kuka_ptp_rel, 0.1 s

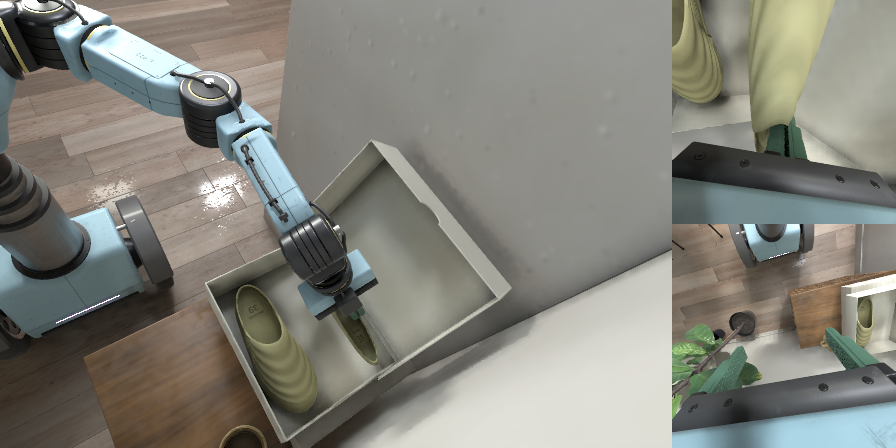R joints 130 4 -87 55 -58 115 -120, 422 -15 1169, 0 0 -100, 0 100 0, 110. L joints 94 35 -89 39 66 -74 0, 676 481 891, 37 36 -86, 3 92 40, 3. Torso joints 129. Camera 766 220 1531, -33 43 -84, 54 82 20

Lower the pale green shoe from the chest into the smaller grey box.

L: PTP_REL {A1 -0.26, A2 -0.11, A3 0.10, A4 -0.55, A5 0.02, A6 0.37, A7 -0.35}
L: GRIP(0.0)
